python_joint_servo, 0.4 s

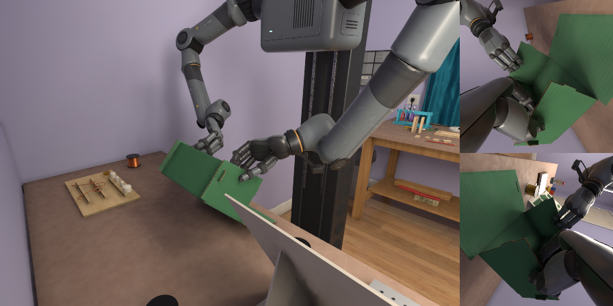R joints 39 60 -105 102 -83 -43 69, 418 -95 175, 91 3 -42, -4 100 -1, 0, tips 17 41 122, 24 54 123, 6 55 123, -13 55 122. L joints 53 59 -123 104 -73 -55 72, 417 123 179, 90 4 -43, -5 100 1, 0, tips 17 -39 123, 24 -52 124, 6 -53 124, -13 -53 120. Torso joints 912. Base. Camera 780 574 445, -56 -76 -34, -80 60 -2
right.servo_j([0.686, 1.050, -1.836, 1.773, -1.453, -0.742, 1.211])
right.gripper.move(0.000)
right.move_thumb(0.017, 0.041, 0.122)
right.move_index(0.024, 0.054, 0.123)
right.move_middle(0.006, 0.055, 0.123)
right.move_ring(-0.013, 0.055, 0.122)
left.servo_j([0.920, 1.022, -2.155, 1.811, -1.278, -0.968, 1.259])
left.gripper.move(0.000)
left.move_thumb(0.017, -0.039, 0.123)
left.move_index(0.024, -0.052, 0.124)
left.move_middle(0.006, -0.053, 0.124)
left.move_ring(-0.013, -0.053, 0.120)
torso.move(0.912)
base.move(0.000, 0.000, 0.000)

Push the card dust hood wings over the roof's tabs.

right.servo_j([0.660, 0.985, -1.842, 1.665, -1.508, -0.772, 1.267])
right.move_thumb(0.023, 0.070, 0.106)
right.move_index(0.023, 0.038, 0.115)
right.move_middle(0.006, 0.049, 0.120)
right.move_ring(-0.013, 0.051, 0.120)
left.servo_j([0.863, 0.953, -2.143, 1.708, -1.300, -1.011, 1.279])
left.move_thumb(0.023, -0.072, 0.106)
left.move_index(0.023, -0.038, 0.118)
left.move_middle(0.006, -0.045, 0.120)
left.move_ring(-0.013, -0.048, 0.117)
